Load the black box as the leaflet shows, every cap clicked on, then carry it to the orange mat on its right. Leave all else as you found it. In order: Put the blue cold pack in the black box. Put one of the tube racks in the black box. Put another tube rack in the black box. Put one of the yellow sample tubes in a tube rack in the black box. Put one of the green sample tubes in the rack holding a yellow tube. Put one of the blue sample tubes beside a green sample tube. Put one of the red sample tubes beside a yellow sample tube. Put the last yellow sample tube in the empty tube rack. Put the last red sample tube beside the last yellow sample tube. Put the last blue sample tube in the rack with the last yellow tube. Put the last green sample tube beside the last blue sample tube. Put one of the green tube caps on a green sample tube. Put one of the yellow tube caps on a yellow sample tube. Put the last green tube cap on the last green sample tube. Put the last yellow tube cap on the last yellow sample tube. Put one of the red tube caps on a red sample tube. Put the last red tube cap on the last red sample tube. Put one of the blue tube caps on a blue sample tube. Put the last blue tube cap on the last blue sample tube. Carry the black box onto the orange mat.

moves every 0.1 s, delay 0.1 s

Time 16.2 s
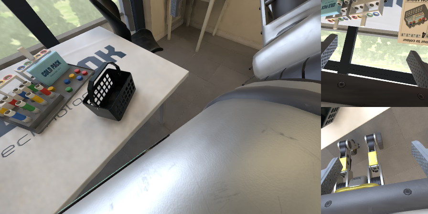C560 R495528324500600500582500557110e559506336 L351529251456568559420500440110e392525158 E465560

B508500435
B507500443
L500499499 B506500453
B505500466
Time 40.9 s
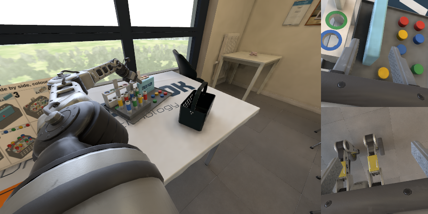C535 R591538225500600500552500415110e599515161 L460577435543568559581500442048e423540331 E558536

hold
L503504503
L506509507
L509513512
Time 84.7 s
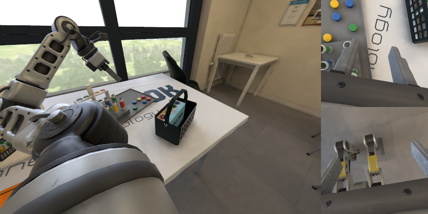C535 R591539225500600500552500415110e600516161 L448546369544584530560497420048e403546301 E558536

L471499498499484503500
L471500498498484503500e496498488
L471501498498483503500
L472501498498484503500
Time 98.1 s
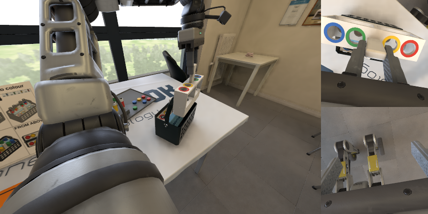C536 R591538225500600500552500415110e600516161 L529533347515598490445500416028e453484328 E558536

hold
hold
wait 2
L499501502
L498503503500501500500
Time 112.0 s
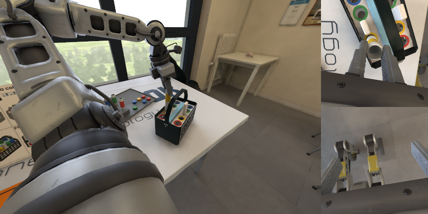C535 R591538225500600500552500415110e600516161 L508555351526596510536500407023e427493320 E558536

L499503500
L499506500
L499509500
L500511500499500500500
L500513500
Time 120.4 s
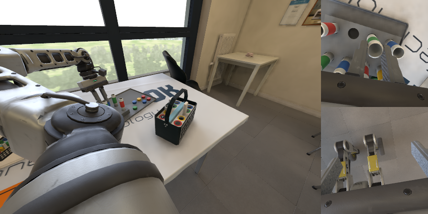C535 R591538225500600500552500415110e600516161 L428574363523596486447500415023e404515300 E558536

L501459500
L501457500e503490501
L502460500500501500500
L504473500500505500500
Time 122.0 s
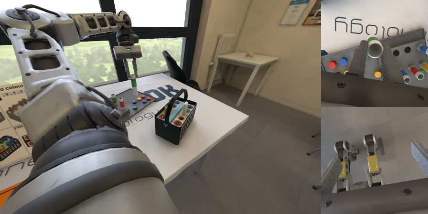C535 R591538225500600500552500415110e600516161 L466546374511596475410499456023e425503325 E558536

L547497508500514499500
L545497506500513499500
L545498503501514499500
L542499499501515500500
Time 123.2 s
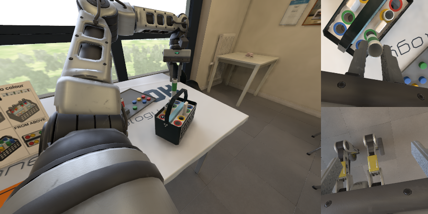C535 R591538225500600500552500415110e600516162 L516550366497596473401500512023e460495338 E558536

L502514500
hold
hold
L500500500
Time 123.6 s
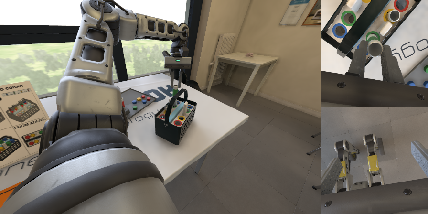C535 R591538225500600500552500415110e600516161 L517556366497596472401500511023e460497339 E558536

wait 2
L499501500
L498503500501500501500
L498507499
L499510499
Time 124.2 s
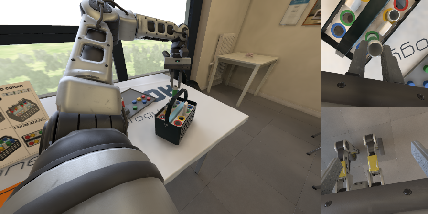C535 R591538225500600500552500415110e600516161 L517557365497596473401500511023e460497339 E558536

L499513500
L500515500
L501517500
L501519499
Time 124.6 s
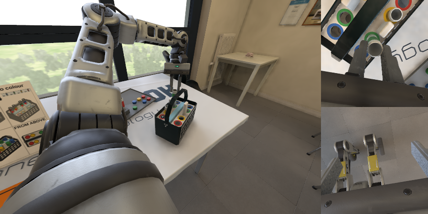C535 R591538225500600500552500415110e600516161 L517562365496596473401500511023e460498340 E558536

L500522499e502504503
L499523500
L499520500
L500517500
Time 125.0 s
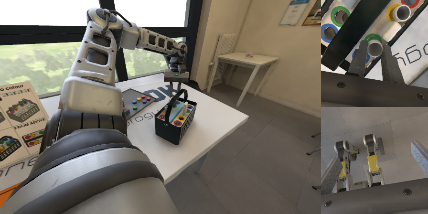C535 R591538225500600500552500415110e600516161 L517571365496596473401499511023e460501341 E558536

L500511500
L500506501
hold
hold
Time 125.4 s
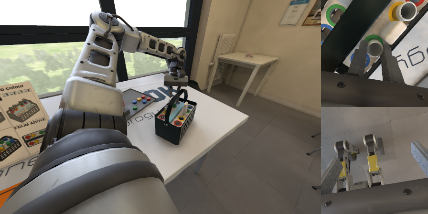C535 R591538225500600500552500415110e600516162 L517576365496596473401500511023e461503342 E558536

L500502500500500500514
L500502500500500500505
hold
hold
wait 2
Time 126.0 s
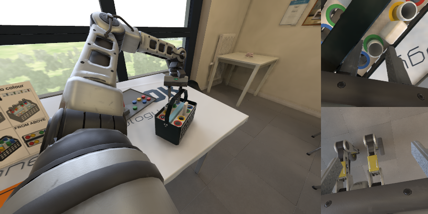C535 R591538225500600500552500415110e600516161 L517576365496596473401499511037e461503342 E558536

hold
hold
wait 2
L500496500
L500492500
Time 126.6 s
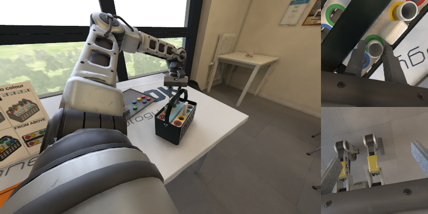C535 R591538225500600500552500415110e600516161 L517576365496596473401499511028e461503342 E558536

L500485500
L500479500500500500510
L499473501501499500500
L496471502501497500500
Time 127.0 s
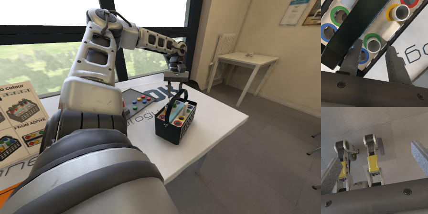C535 R591538225500600500552500415110e600516161 L517569365496596473401499511037e460501341 E558536

L490478502501492500500
L483487502502487501500
L473493500502485501500
L466494498502485500500e461506489
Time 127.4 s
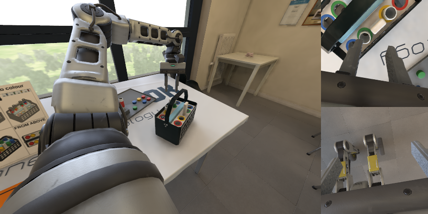C535 R591538225500600500552500415110e600516161 L511561366500597475400499497038e454499339 E558536

L461496495502485500500e459504484
L459497492502486501500
L456497490502486501500e461496474
L452497489502485501500
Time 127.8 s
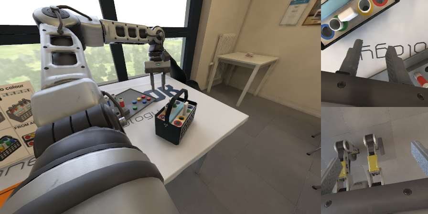C535 R591538225500600500552500415110e600516161 L495559364505598479403500476038e437501333 E558536

L450497490502485501500
L450498491502485501500
L453499493502484501500
L457500495501484501500
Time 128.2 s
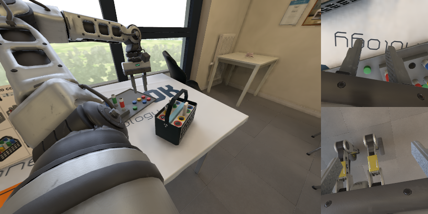C535 R591539225500600500552500415110e600516161 L474558360509598484411501455038e422496318 E558536

L456501495500485501500
L451503494500485501500
L447504492500484501500e479509469
L447506492500484501500e477519471
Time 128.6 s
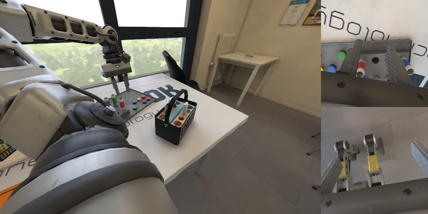C535 R591539225500600500552500415110e600516161 L454559358512598487424500435038e415494304 E558536

L449509493500485500500e479522474
L452510494500485501500
L457511495500484501500
L463513496500484501500
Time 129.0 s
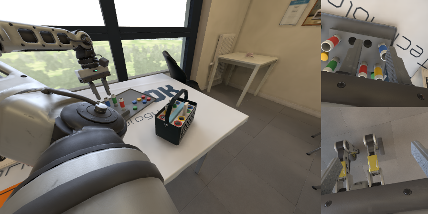C535 R591538225500600500552500415110e600516161 L433563355514598490441500419038e406501292 E558536

L472514497500485500500
L480514498500485500500e496507493
L489517499500489500500
L496521500
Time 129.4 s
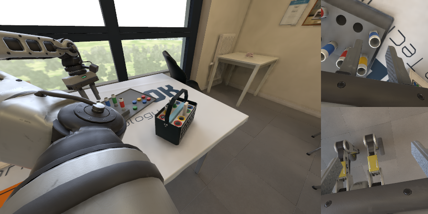C535 R591538225500600500552500415110e600516161 L422569354516598493460500408038e404503287 E558536

L499520500
L500516500
L500509500
L501504500
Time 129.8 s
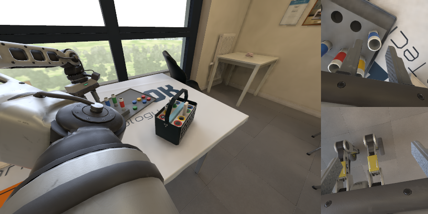C535 R591538225500600500552500415110e600516161 L421576353517598494462500408038e403506287 E558536

hold
L500500500
hold
L500502500
L500506500
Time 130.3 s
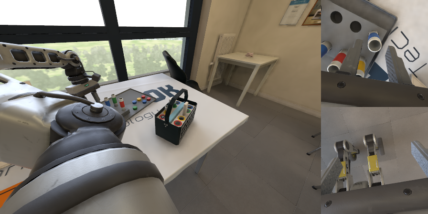C535 R591538225500600500552500415110e600516161 L421577353516598494462500408038e403506287 E558536

L500511499500499501500
L500515499
L499514499
L499510500
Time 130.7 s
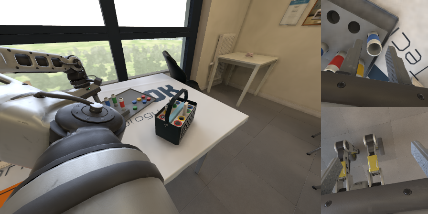C535 R591538225500600500552500415110e600516161 L421582353516599494463500407038e403507288 E558536

L500506500
hold
hold
hold
L500500500499500500462
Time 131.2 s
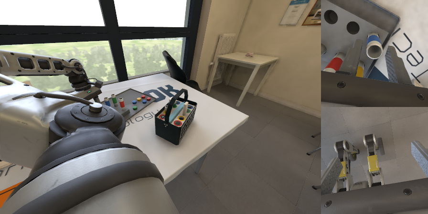C535 R591538225500600500552500415110e600516161 L421584353516599494463500407038e403508289 E558536

hold
L500500500500500500500
hold
hold
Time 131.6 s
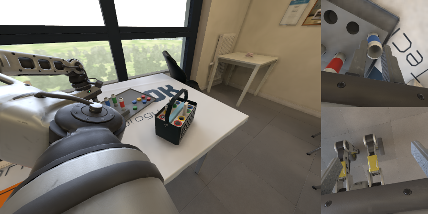C535 R591538225500600500552500415110e600516161 L421584353516599493463499407023e403508289 E558536

hold
L499497500
L499493500
L500487500
L500482499
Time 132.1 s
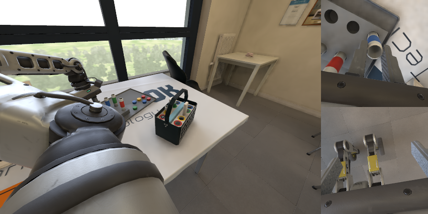C535 R591538225500600500552500415110e600516161 L421583353516599493463500407023e403508288 E558536

L500477499
L500473500e500497495
L500465500e495510494
L500458499e494514495
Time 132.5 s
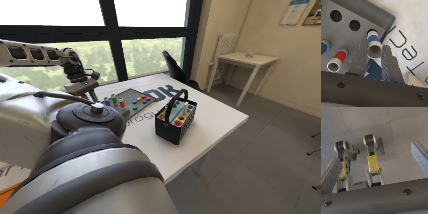C535 R591538225500600500552500415110e600516161 L421573353515599493463500407023e403505286 E558536

L500457499
L502461500e503494502
L505473502499504500500
L508485503500508500500
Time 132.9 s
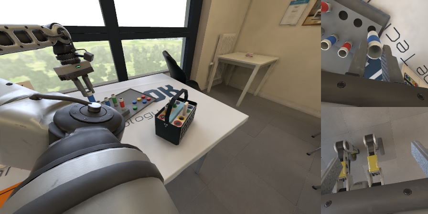C535 R591538225500600500552500415110e600516161 L421556353516599494463500407023e402507285 E558536

L514491506500510500500
L520492509500511500500
L526493514500512500500
L531493517500512499500
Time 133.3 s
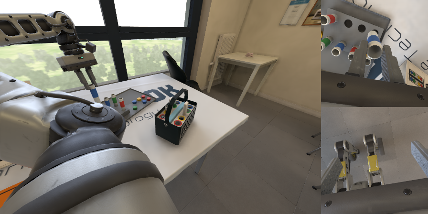C535 R591538225500600500552500415110e600516162 L427550355514599491451500413023e404505290 E558536

L536494519500511499500
L540495521500511500500
L543496523500511500500
L546496523500511500500
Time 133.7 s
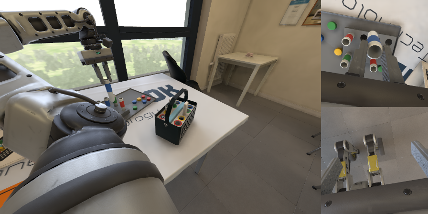C535 R591538225500600500552500415110e600516162 L442547363513599489436499423023e409504303 E558536

L548495524501511500500
L549495525501511500500e529497539
L551496525500511499500
L551497523500512499500e536504537
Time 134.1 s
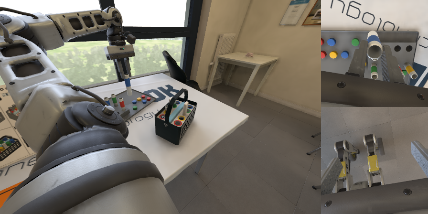C536 R591538225500600500552500415110e600516161 L462545373510599487424499434023e419505320 E558536

L546498519501511499500
L540498515501509500500
L539497513501509499500
L542499512500510499500
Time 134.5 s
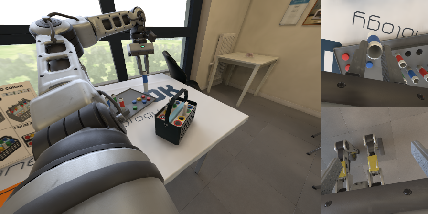C535 R591538225500600500552500415110e600516161 L482544381508599485415499447023e434505333 E558536

L543499509501511499500
L542499504501512500500
L538498499501512500500
L535498494501512499500
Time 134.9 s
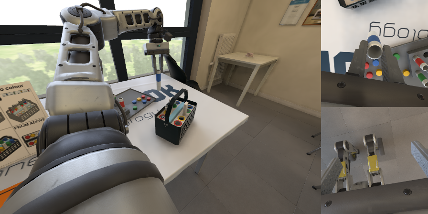C535 R591538225500600500552500415110e600516161 L499544385506598484408499461023e451499338 E558536

L535500486500511499500
L536502478500511500500
L534507476500510500500
L528513480500508499500
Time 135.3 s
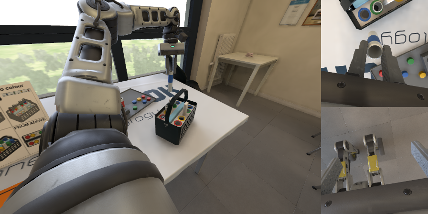C535 R591538225500600500552500415110e600516161 L514545379504598483403500477023e460496339 E558536

L519519487500505499500
L509523493
L502521498500501500500
L500514500
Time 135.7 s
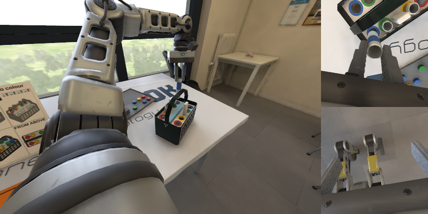C535 R591538225500600500552500415110e600516161 L523552373503599483401500485023e463496339 E558536

L500506501
L499502500
L499500500
hold
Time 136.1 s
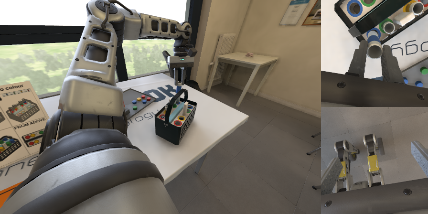C535 R591538225500600500552500415110e600516161 L523556373503598483401500486023e463497340 E558536

hold
L499503500
L499506501501500501500
L499510501
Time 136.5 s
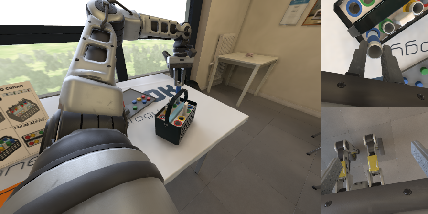C535 R591538225500600500552500415110e600516161 L523557373502599483401500486023e463497340 E558536

L500513500
L500517500
L500520500
L500524500
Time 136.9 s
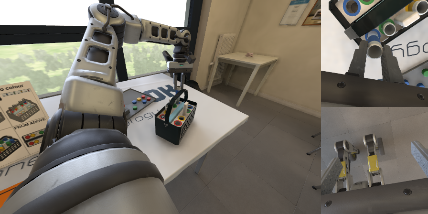C535 R591538225500600500552500415110e600516161 L523563373502599484401499486023e463499341 E558536

L500526500
L500524500
L500520500
L500513500
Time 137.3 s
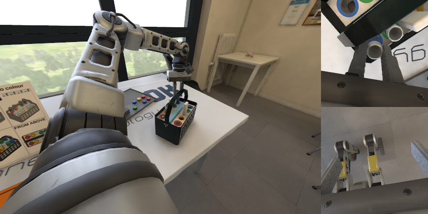C535 R591538225500600500552500415110e600516161 L523573373502599484401499486023e463502342 E558536

L499507500
hold
L500501500
hold
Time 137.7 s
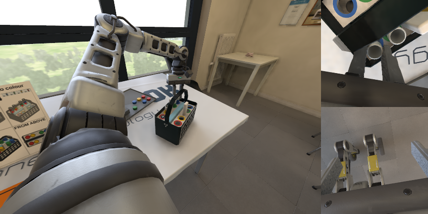C535 R591538225500600500552500415110e600516161 L522576373502599484401500486023e463503343 E558536

hold
L500500500500500500515
L500500500500500500505
hold
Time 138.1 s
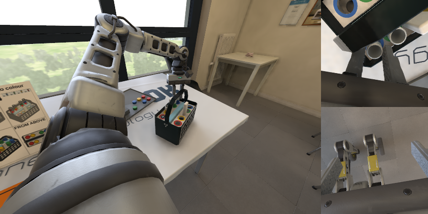C535 R591538225500600500552500415110e600516161 L522576373502599484401499486038e464503343 E558536

hold
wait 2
L500496500
L499491499
L499482499
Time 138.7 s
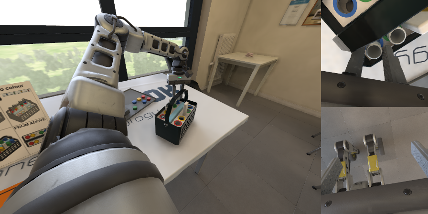C535 R591538225500600500552500415110e600516161 L522575373502599484401499486028e463503343 E558536

L499475500500499500510
L498471501500497500500
L495473503500494500500
L489482504499489500500
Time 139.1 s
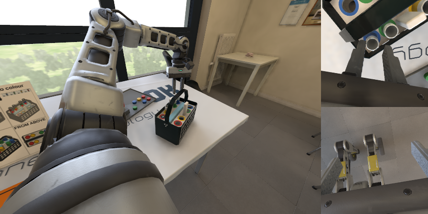C535 R591538225500600500552500415110e600516161 L522566373502599484401500484028e462500341 E558536

L483490504499485500500
L475494504500483500500
L469495503500482500500
L465496502500483500500
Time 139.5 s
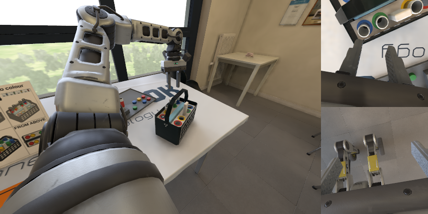C535 R591538225500600500552500415110e600516161 L515560375506599484407500464038e454500340 E558536

L463497502500483500500
L461497501500483500500e465512489
L461498501500483500500
L461498501500483500500
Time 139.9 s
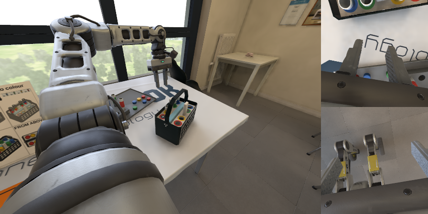C535 R591538225500600500552500415110e600516161 L499558376510599486419501442038e439506336 E558536

L461498502499483501500
L462499504499483501500
L463501505500483501500
L461503504500483500500
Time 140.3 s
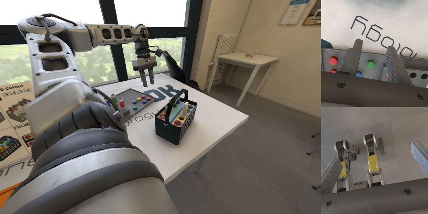C535 R591538225500600500552500415110e600516161 L483558377514598489436500423038e428505329 E558536

L458503504500483500500
L457505504500483501500
L457507505500483501500
L459508505500483500500
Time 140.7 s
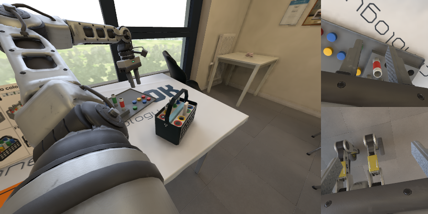C535 R591538225500600500552500415110e600516161 L468559378516598492455500411038e421501320 E558536

L461509505500483500500
L466510505500483501500
L472511504500483501500
L478513503500483500500
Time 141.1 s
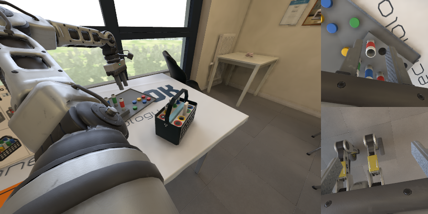C535 R591538225500600500552500415110e600516161 L449563381517598497482500402038e417500315 E558536

L484515502500484500500
L492519501500489500500
L498522500500495500500
L501521500
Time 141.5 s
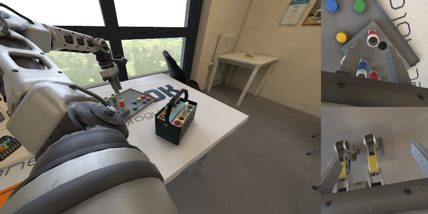C535 R591538225500600500552500415110e600516161 L442570382518598500504500400038e416501313 E558536

L501516501
L500509500
hold
hold
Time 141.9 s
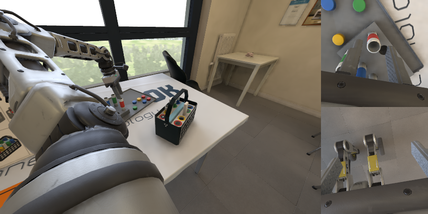C535 R591538225500600500552500415110e600516161 L443577382518598501505500400038e416503314 E558536

hold
L500503500500500501500
L499507500
L499513500
